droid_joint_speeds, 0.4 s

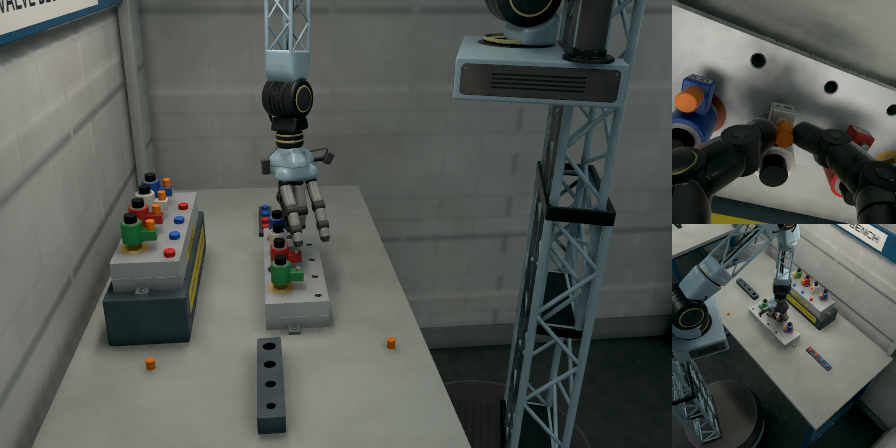R joints -14 56 9 123 -52 5 -57, 502 197 131, -5 5 -100, -61 79 7, 10, tips 0 -17 175, 30 104 172, 0 16 178, -30 104 172. Torso joints 829. Base. Camera 123 1445 684, 20 -90 -39, -97 -22 1

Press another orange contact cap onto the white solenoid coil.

[-0.04, 0.05, -0.05, -0.02, 0.00, -0.04, 0.01, 1.00, 0.000, 0.000, 0.000, 0.000, -0.016, 0.006, 0.000, 0.000, 0.000, 0.000, -0.014, 0.006, 0.000, 0.000, 0.000, 0.000]
